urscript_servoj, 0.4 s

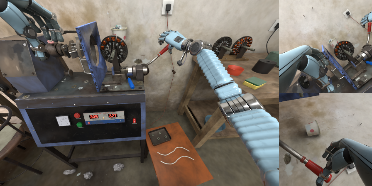R joints 68 44 -12 66 63 -33 -46, 847 -232 1040, 71 -17 -68, 62 61 50, 70, tips 16 46 128, 25 133 127, 7 133 127, -11 135 122, -27 136 106. L joints 67 97 -1 134 81 -84 57, 479 217 1156, 26 -1 -96, -96 8 -26, 70, tips 16 -45 128, 25 -131 127, 6 -132 127, -11 -133 122, -28 -136 106. Torso joints 262. Camera 177 -6 1226, 76 -6 -65, -7 -100 0
servoj([1.1855, 0.7755, -0.2163, 1.1482, 1.1028, -0.5841, -0.8022]) # right
rq_move(89) # right
set_thumb([0.016, 0.046, 0.128]) # right
set_index([0.025, 0.133, 0.127]) # right
set_middle([0.007, 0.133, 0.127]) # right
set_ring([-0.011, 0.135, 0.122]) # right
set_little([-0.027, 0.136, 0.106]) # right
servoj([1.1706, 1.6884, -0.0193, 2.3333, 1.4122, -1.4637, 0.9939]) # left
rq_move(89) # left
set_thumb([0.016, -0.045, 0.128]) # left
set_index([0.025, -0.131, 0.127]) # left
set_middle([0.006, -0.132, 0.127]) # left
set_ring([-0.011, -0.133, 0.122]) # left
set_little([-0.028, -0.136, 0.106]) # left
set_torso([0.262])

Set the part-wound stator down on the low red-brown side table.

servoj([1.0904, 0.8712, -0.1524, 1.3541, 1.0652, -0.6789, -0.6392]) # right
set_thumb([0.016, 0.045, 0.128]) # right
set_index([0.025, 0.133, 0.128]) # right
set_middle([0.007, 0.132, 0.127]) # right
set_ring([-0.011, 0.132, 0.122]) # right
servoj([1.5777, 1.4466, -0.3761, 2.2724, 1.3029, -1.6428, 1.0607]) # left
rq_move(90) # left
set_thumb([0.016, -0.046, 0.128]) # left
set_index([0.025, -0.132, 0.127]) # left
set_middle([0.006, -0.131, 0.127]) # left
set_ring([-0.011, -0.134, 0.122]) # left
set_torso([0.263])
